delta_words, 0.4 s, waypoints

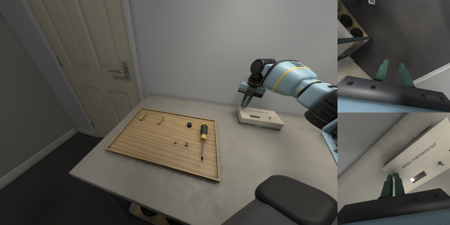R 431 342 545, -1 100 1, 74 1 -68, 7. L -650 315 35, -1 100 -1, -91 -1 -42, 30. Base. Head -25 36. Camera 421, 0 59 81, 100 0 0

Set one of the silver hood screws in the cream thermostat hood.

R down 8 tipaway 0 close 7 L right 0 B500500500
